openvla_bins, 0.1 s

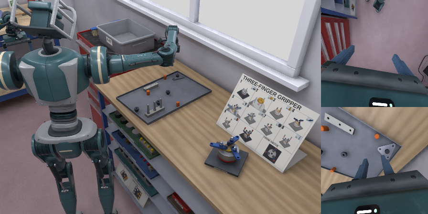R 73 -280 1842, 0 80 60, 16 -59 79, 38. L -777 -289 1628, 1 80 60, -85 32 -41, 110. Base. Camera 1023, -1 -80 -60

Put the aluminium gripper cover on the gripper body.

135 129 141 128 128 128 87 128 128 128 128 128 128 255 128 128 128
